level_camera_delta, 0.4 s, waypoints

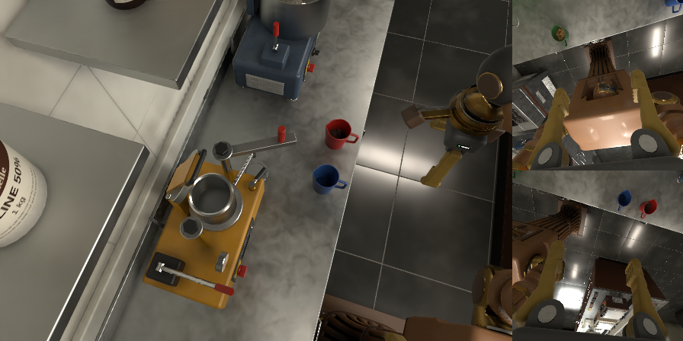R 299 552 252, 2 100 -1, 31 0 95, 100. L 183 600 -105, 0 100 0, 31 0 95, 100. Camera 2161, -3 93 37, 100 3 0

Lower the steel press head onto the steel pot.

R475507500504494503500 L500501499
